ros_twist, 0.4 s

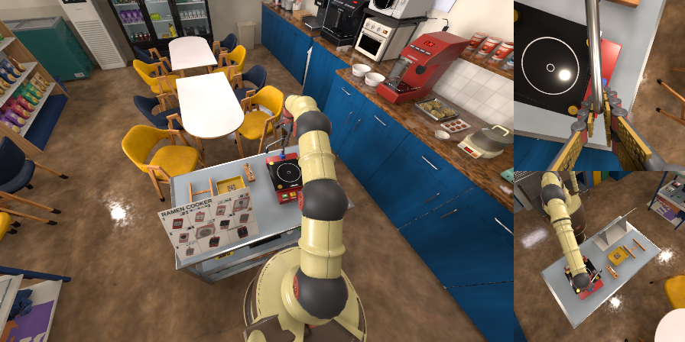R 771 -269 209, 0 0 -100, 97 25 0, 11. Base. Head -19 53. Camera 52 163 1015, 57 -20 -80, -33 -95 0

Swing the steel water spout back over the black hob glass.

twist: {linear: {x: 0.006, y: 0.000, z: -0.002}, angular: {x: -0.01, y: 0.00, z: 1.62}}
gripper: {position: 0.000}
cmd_vel: {linear: {x: 0.000, y: 0.000}, angular: {z: 0.000}}
head: {pan: 0.00, tilt: 0.00}
